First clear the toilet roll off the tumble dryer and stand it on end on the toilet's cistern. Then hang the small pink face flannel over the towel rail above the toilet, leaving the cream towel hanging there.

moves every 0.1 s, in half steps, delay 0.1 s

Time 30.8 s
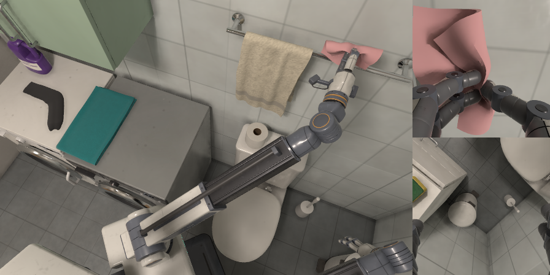C564 R621765257499600500462500592126t500425646i512574647m488574647e600711247 L604656388544488589492401491000t500507642i512492645m488493644e556676326

L519496543505502503500
L509498523
hold
hold
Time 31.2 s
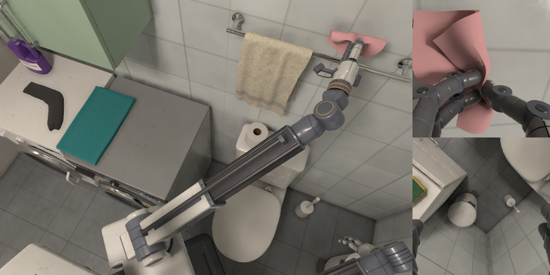C564 R621765257499600500462500592126t500425646i512574647m488574647e600711247 L607656394545487588494401488000t500507642i512492645m488493644e559676331

hold
L496496499
hold
L494496499
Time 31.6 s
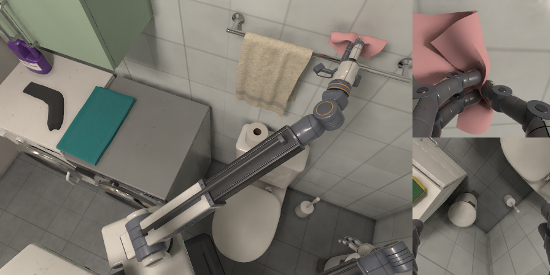C564 R621765257499600500462500592126t500425646i512574647m488574647e600711247 L607656394545487588494401488000t500507642i512492645m488493644e559676331

L494494499
hold
hold
hold
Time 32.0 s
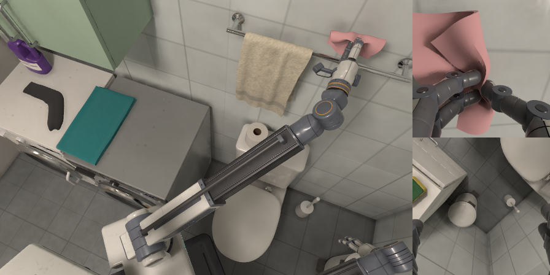C564 R621765257499600500462500592126t500425646i512574647m488574647e600711247 L606656394545487588494401488000t500507642i512492645m488493644e558676331

hold
hold
hold
hold
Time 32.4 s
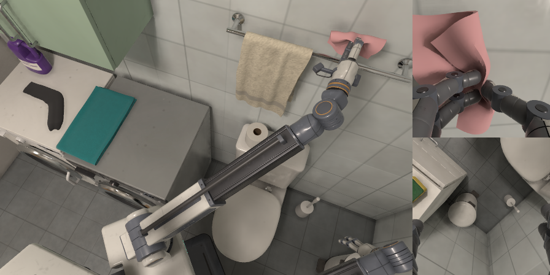C564 R621765257499600500462500592126t500425646i512574647m488574647e600711247 L606656394545487588494401488000t500507642i512492645m488493644e558676331

L508504502502504500500
L518510504502510500500
L521518507500510500500
L516524504498504501500
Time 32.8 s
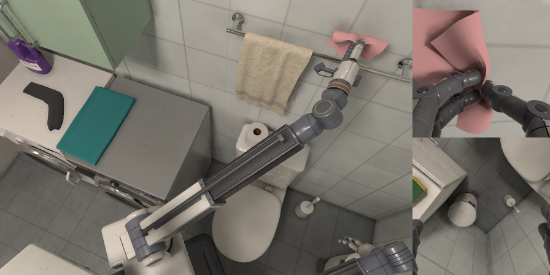C564 R621765257499600500462500592126t500425646i512574647m488574647e600711247 L609658395549486586493401488000t500507642i512492645m488493644e559677333

L507528496495496503500
L497528487493490504500
L489522477491486504500
L487514470491484504500
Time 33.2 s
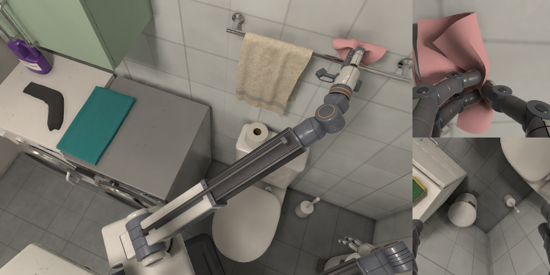C564 R621765257499600500462500592126t500425646i512574647m488574647e600711247 L610664394546491588496400492000t500507642i512492645m488493644e561681332

L488516473491488504500
L491524479491492504500
L494530490491496504500
L497532497493498504500
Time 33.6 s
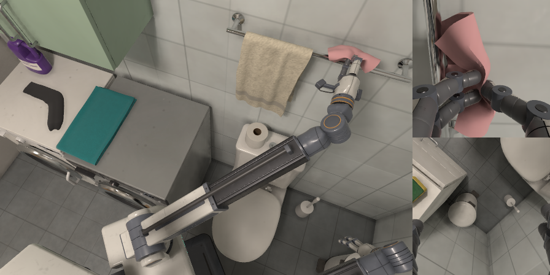C564 R621765257499600500462500592126t500425646i512574647m488574647e600711247 L608669389539498592499400499000t500507642i512492645m488493644e563681326

L499534504495500503500
L501536504496500501500i500520490
L501530506496500501500
L501524506
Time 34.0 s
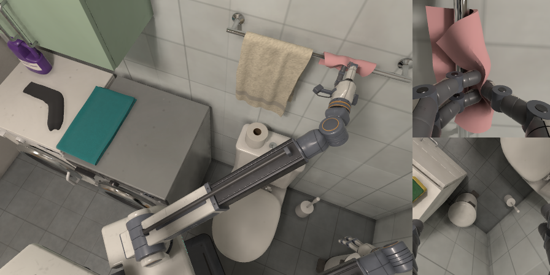C564 R621765257499600500462500592126t500425646i512574647m488574647e600711247 L609678390539503592501400503000t500507642i512492645m488493644e564687326

L500520508
L500520508
L501520506
L501518506
